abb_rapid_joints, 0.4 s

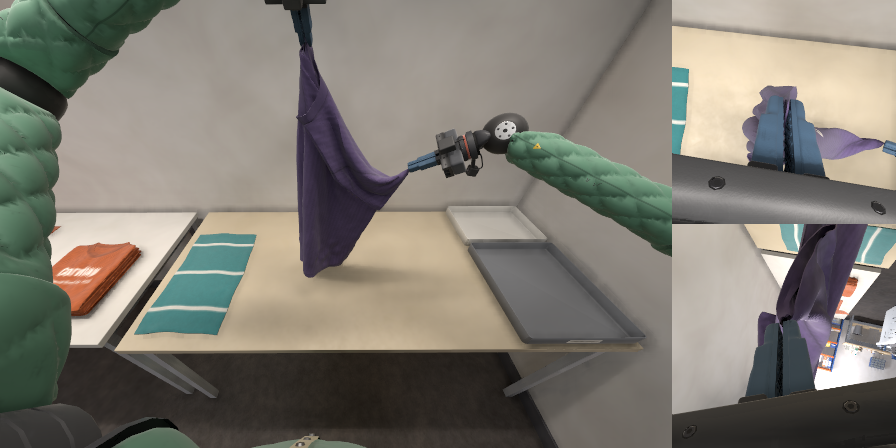R joints 72 56 -63 113 -68 52 -61, 751 -127 529, 16 84 -52, -90 -9 -42, 2. L joints 109 42 -70 108 81 -102 63, 754 156 806, 57 0 -82, 0 -100 0, 4. Torso joints 854. Base. Camera 150 10 821, 75 10 -66, 13 -99 0
T_ROB_R: MoveAbsJ [72.0,55.5,-62.6,112.9,-68.1,52.2,-60.5], vmax, fine, tool0;
T_ROB_R: g_MoveTo 1.8;
T_ROB_L: MoveAbsJ [109.1,41.7,-70.0,107.8,81.3,-102.4,63.1], vmax, fine, tool0;
T_ROB_L: g_MoveTo 3.8;
Set_torso [853.7];
Set_base [0.0,0.0,0.0];

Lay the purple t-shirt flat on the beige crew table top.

T_ROB_R: MoveAbsJ [66.0,55.9,-62.1,114.7,-66.4,40.8,-53.7], vmax, fine, tool0;
T_ROB_R: g_MoveTo 4.6;
T_ROB_L: MoveAbsJ [109.7,40.5,-69.7,107.2,81.6,-103.0,63.7], vmax, fine, tool0;
T_ROB_L: g_MoveTo 2.3;
